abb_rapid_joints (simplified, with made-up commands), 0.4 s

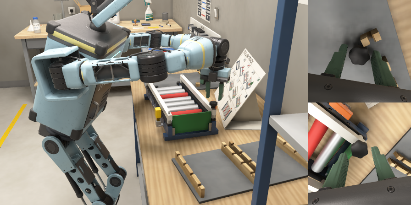R joints 120 6 -92 59 -82 93 -23, 587 -27 180, 0 0 -100, 97 -24 0, 41. L joints 93 67 -78 71 85 -84 -15, 505 561 34, -1 0 -100, -30 -95 1, 42. Torso joints 447. Base. Camera 616 -1236 682, -21 89 -41, 98 22 -2
T_ROB_R: MoveAbsJ [119.9,5.8,-92.0,59.3,-82.4,93.2,-22.6], v10, fine, tool0;
T_ROB_R: g_MoveTo 40.6;
T_ROB_L: MoveAbsJ [93.5,67.4,-77.5,70.9,85.2,-83.7,-14.5], v10, fine, tool0;
T_ROB_L: g_MoveTo 41.6;
Set_torso [446.6];
Set_base [0.0,0.0,0.0];

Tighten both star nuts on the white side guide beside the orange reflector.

T_ROB_L: MoveAbsJ [93.1,67.3,-77.6,70.7,85.1,-83.2,-14.6], v10, fine, tool0;
T_ROB_L: g_MoveTo 20.6;
